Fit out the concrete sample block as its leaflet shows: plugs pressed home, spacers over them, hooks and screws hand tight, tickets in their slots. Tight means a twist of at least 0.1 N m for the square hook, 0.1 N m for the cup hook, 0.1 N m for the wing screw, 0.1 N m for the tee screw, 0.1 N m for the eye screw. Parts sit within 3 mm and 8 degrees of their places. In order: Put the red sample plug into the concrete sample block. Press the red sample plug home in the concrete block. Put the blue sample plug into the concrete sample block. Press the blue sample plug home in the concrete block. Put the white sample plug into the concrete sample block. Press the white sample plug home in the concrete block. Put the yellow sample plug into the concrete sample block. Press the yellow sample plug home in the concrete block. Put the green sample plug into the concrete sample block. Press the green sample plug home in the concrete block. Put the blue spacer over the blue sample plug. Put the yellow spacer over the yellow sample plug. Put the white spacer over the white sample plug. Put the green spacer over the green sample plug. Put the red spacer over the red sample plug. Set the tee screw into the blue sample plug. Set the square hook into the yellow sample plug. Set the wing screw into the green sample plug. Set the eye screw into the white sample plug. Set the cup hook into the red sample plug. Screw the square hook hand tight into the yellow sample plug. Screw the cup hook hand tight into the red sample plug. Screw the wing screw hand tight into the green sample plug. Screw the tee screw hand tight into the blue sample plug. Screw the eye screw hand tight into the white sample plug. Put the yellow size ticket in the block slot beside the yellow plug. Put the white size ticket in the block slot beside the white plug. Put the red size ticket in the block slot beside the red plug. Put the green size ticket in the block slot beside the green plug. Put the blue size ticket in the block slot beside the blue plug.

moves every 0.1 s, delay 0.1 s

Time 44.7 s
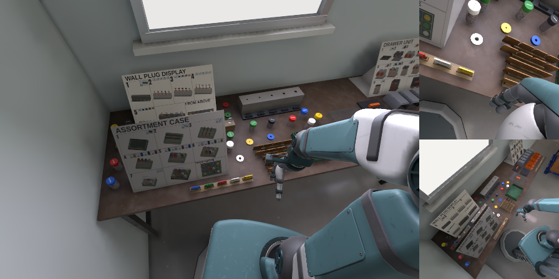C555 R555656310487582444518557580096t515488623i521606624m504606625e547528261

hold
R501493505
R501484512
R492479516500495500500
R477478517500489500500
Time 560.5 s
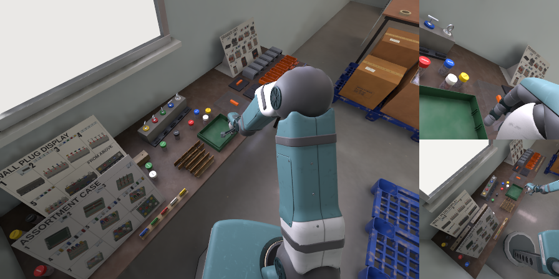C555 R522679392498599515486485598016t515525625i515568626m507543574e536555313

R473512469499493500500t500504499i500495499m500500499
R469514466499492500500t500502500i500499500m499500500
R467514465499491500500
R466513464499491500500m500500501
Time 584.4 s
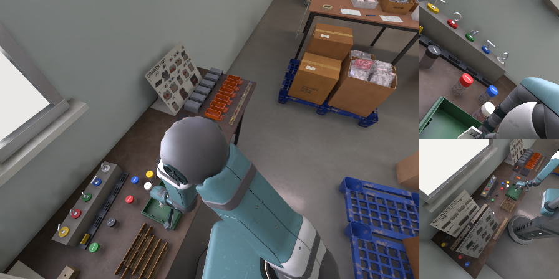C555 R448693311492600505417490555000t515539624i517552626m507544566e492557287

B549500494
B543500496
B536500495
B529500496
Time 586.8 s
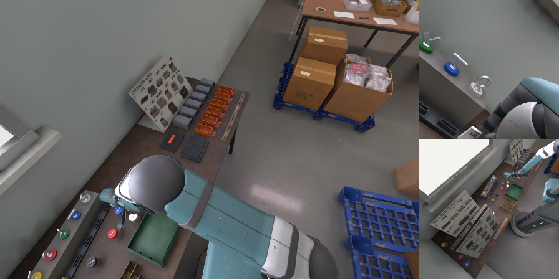C555 R391698312471595513412468535000t515539624i517552626m507544566e473580282

R464517499502497505500
R477518500502498504500
R490517500
R498511500
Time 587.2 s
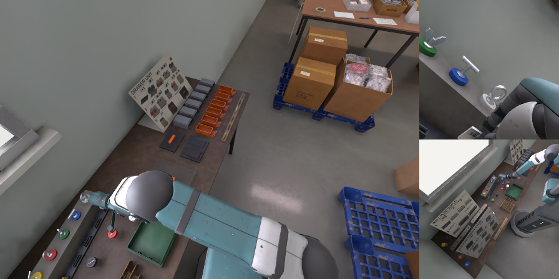C555 R380705312466593515413463532000t515539624i517552626m507544566e468592282

hold
hold
hold
R501505501498502501500
R501510502496503502500
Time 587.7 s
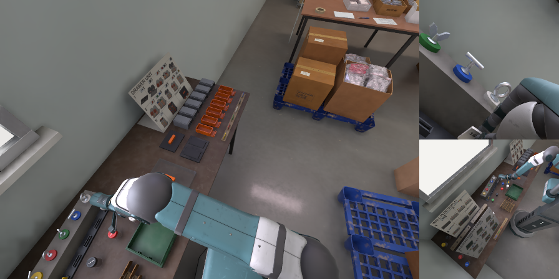C555 R380707312466593515413463532000t515539624i517552626m507544566e468594282

R501510503496503501500
R500508503497502501500
R500506501
R499506501
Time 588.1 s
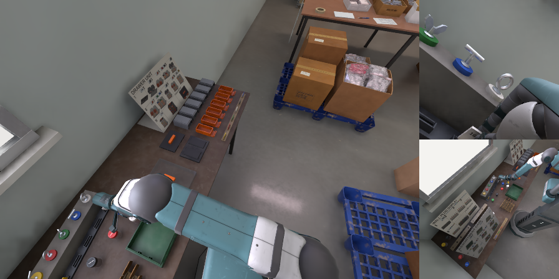C555 R380711313465593511415463537000t515539624i517552626m507544566e467598283

R497505501
R496505501
R497504501
hold
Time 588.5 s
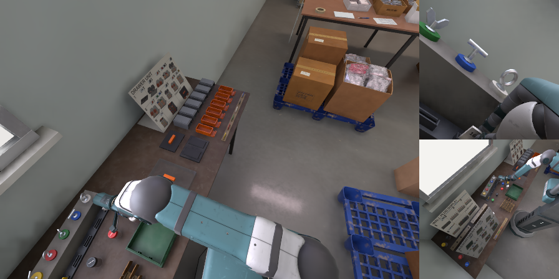C555 R379713313464593511415463537000t515539624i517552626m507544566e467601283

hold
hold
Rt501504499i500497499
Rt499500500i500501500
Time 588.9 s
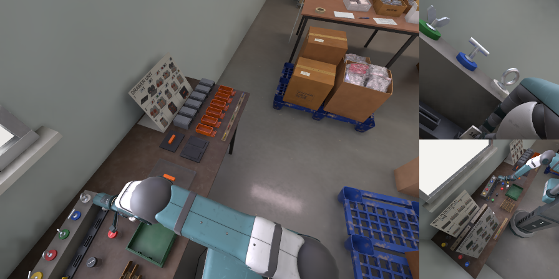C555 R379713313464593511415463537000t515538624i517552626m507544566e467601283

Rt500498500i500502500
Rt500496500i500505501
Rt501492500i499512500m500500502
Rt501492499i498515499m500500505
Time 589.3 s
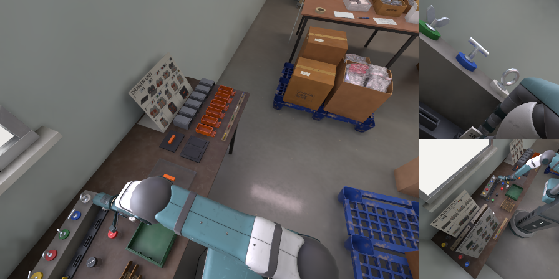C555 R378713313464593511415463537001t515533625i517555627m507544567e467601283

Rt500497499i498509498m500500506
Rt500501500i499502500m500500502
R501495500m500500502
R502487499i500498500m500500502
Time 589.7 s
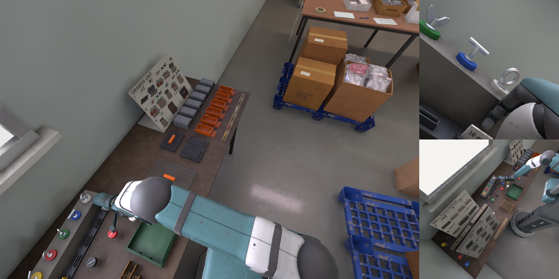C555 R379713313464593511415463537008t516530624i516563626m507544571e467600283

R506479498
R513475497499500499500m500500502
R523477493499500497500
R534484488498500494500
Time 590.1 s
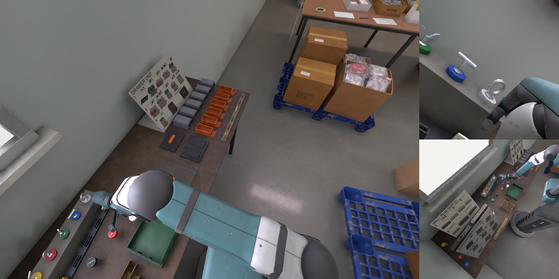C555 R384703311466593511415464538007t516531625i516562625m507544574e470588282

R542490484498500493500
R544494483498499492500
R544496483498499492500
R545496483497499492500
